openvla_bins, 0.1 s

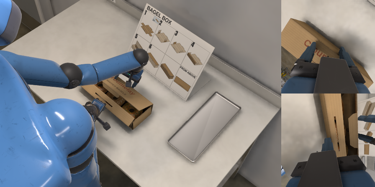R -177 64 1551, 19 -9 98, 54 -83 -17, 0. L -73 -61 1619, -31 40 86, 86 50 8, 80. Base. Camera 1356, 0 -59 -81

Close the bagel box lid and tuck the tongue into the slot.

128 127 128 129 128 128 0 128 128 128 129 126 130 217 128 128 128
